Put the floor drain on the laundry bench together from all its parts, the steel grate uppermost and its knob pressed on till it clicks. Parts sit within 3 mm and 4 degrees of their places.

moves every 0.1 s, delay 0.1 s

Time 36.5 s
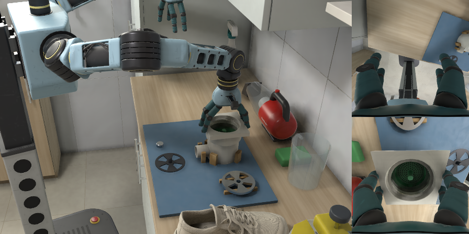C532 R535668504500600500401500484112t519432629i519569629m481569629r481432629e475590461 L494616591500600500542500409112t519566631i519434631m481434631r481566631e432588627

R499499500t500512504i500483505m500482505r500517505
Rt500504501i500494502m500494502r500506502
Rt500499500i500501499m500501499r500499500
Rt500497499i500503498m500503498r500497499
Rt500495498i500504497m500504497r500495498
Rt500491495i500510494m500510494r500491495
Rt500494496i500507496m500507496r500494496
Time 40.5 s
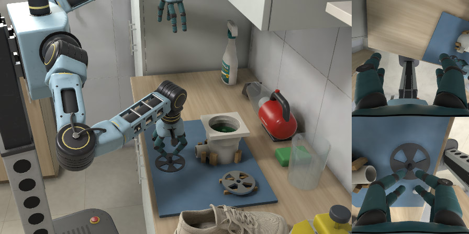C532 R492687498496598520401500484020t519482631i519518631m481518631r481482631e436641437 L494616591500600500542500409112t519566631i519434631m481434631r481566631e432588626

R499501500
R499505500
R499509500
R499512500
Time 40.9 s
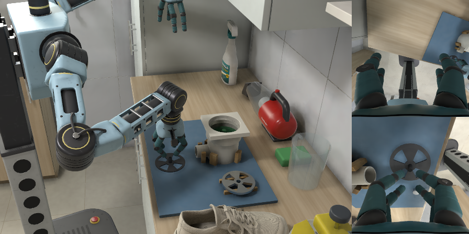C532 R492688498496598520401500484021t519481631i519519631m481519631r481481631e436641437 L494616591500600500542500409112t519566631i519434631m481434631r481566631e432588626

R498511501
R498509501
R499505500500501499500
R499502500
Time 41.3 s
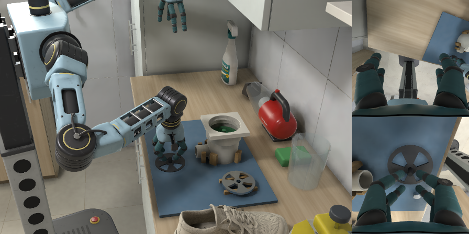C532 R492692498496598520401500484021t519481631i519519631m481519631r481481631e436641437 L494616591500600500542500409112t519566631i519434631m481434631r481566631e432588626

hold
hold
Rt500505500i500495500m500495500r500505500
hold
Rt500505500i500495500m500495500r500505500
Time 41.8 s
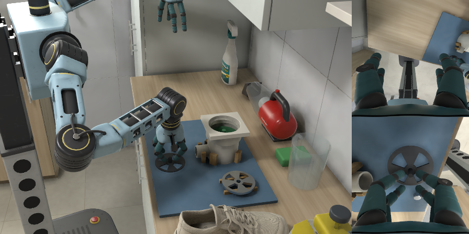C532 R492693498497598520401500484019t519482631i519518631m481518631r481482631e435641437 L494616591500600500542500409112t519566631i519434631m481434631r481566631e432588626

Rt500505500i500495500m500495500r500505500
Rt500505500i500495500m500495500r500505500
Rt500501500i500499500m500495500r500505500
Rt500500499m500495500r500505500
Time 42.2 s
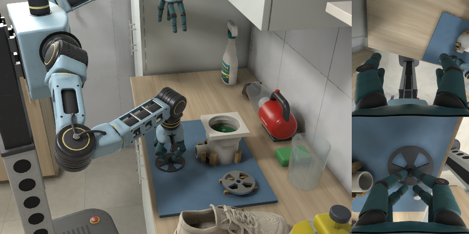C532 R492693498497598520401500484009t519488632i519513632m481512631r481488631e435641437 L494616591500600500542500409112t519566631i519434631m481434631r481566631e432588626

Ri500500499m500495500r500505500
Rt500502499i500498499m500497500r500503500
Rt500506498i500491497m500495497r500505497
Rt500509497i500485494m500489494r500511494
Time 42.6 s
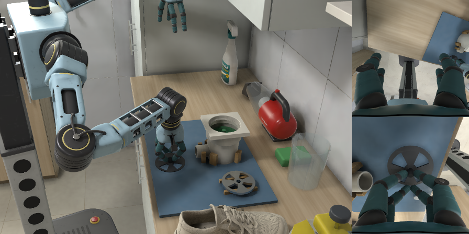C532 R492693498497598520401500484008t519488631i519513631m481506631r481494631e435641437 L494616591500600500542500409112t519566631i519434631m481434631r481566631e432588626

Rt500511495i500482492m500486492r500515492
Rr500514493
Rr500513493
Rt500510496
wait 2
R499492500
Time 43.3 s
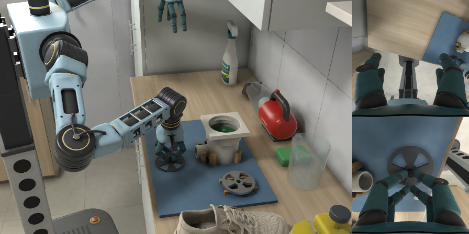C532 R492693498497598520401500484006t519489630i519512631m481505630r481494630e435641437 L494616591500600500542500409112t519566631i519434631m481434631r481566631e432588626

R499483500
R500468500
R502456501
R506446502
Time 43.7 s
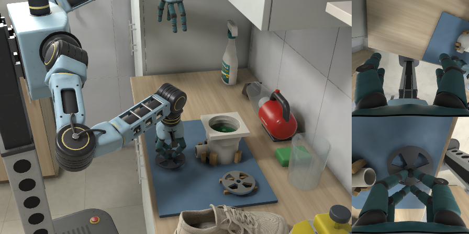C532 R492688498497598520401500485007t519489630i519512631m481505630r481494630e436641437 L494616591500600500542500409112t519566631i519434631m481434631r481566631e432588626

R511442504
R518443505
R526446507
R536456510
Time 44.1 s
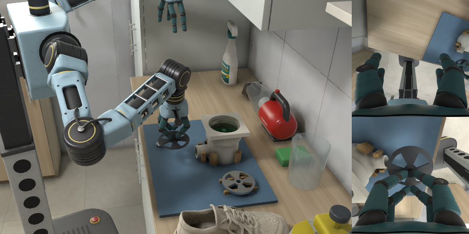C532 R496669499497598520401501484006t519489630i519512631m481505630r481494630e444635437 L494616591500600500542500409112t519566631i519434631m481434631r481566631e432588626

R545466512
R553479512e535399519
R557489512e534409532
R558497514e535433542
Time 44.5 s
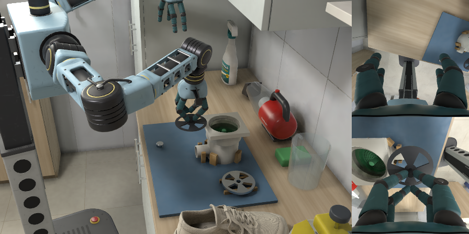C532 R511657502496598520401499484006t519489630i519512631m481505630r481494630e457608439 L495616591500600500542500409112t519566631i519434631m481434631r481566631e432588626

R554503515e535460545
R544509513e530481538
R532512510
R518511506
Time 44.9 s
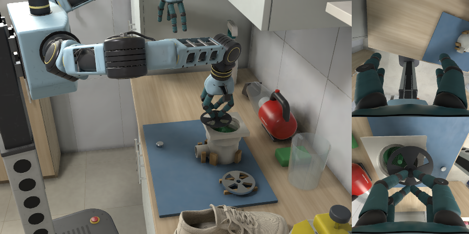C532 R530657507495598520401498484006t519489630i519512631m481505630r481494630e469589454 L495616591500600500542500409112t519566631i519434631m481434631r481566631e432588627

R508508502
hold
R499501500
hold
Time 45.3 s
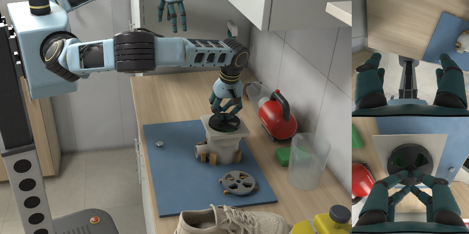C532 R535660508496598520401500484006t519489630i519512631m481505630r481494630e472589458 L494616591500600500542500409112t519566631i519434631m481434631r481566631e432588627

hold
R499501500500500501500
R499503499499500502500
R499507499
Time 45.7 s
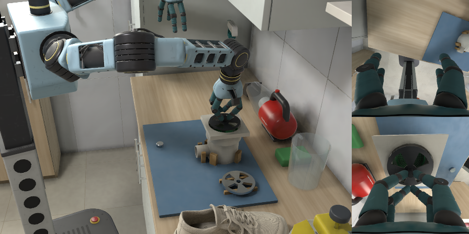C532 R535661508496598520401499484006t519489630i519512631m481505630r481494630e473589458 L494616591500600500542500409112t519566631i519434631m481434631r481566631e432588627

R498509499
R498509500500501501500
R498506500
R498503500500500500500
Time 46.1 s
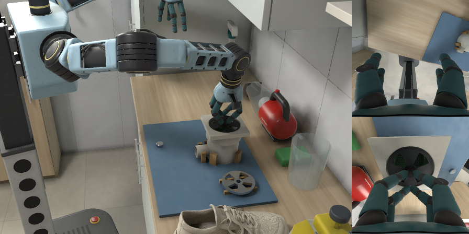C532 R535664508494598520401497485006t519489630i519512631m481505630r481494630e474590459 L494616591500600500542500409112t519566631i519434631m481434631r481566631e432588627

hold
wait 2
R499499501t500505498i500491496m500493497r500507497
Rt500499500i500499500m500501500r500501500
Rt500498500i500502500m500502500r500498500
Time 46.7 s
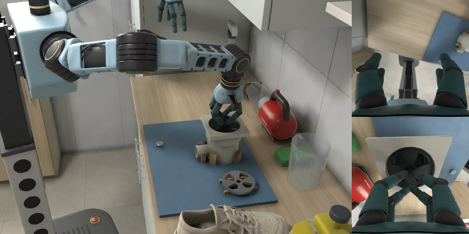C532 R535665508495598520401498485007t519489630i519512631m481506630r481494630e474590459 L494616591500600500542500409112t519566631i519434631m481434631r481566631e432588627

Rt500496500i500504500m500504500r500496500
Rt500493500i500507500m500509500r500490500
Rm500509500r500490500
R498499500t500497501i500503500m500508501
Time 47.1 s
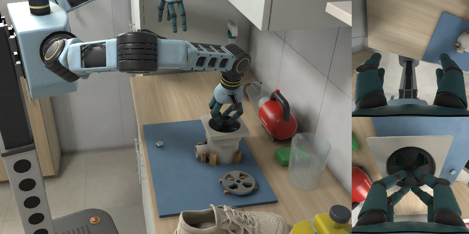C532 R535665508495598520401498485016t519484631i519516631m481511630r481490630e474590459 L494616591500600500542500409112t519566631i519434631m481434631r481566631e432588627

Rr500496500
hold
Rr500498501
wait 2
R498492500
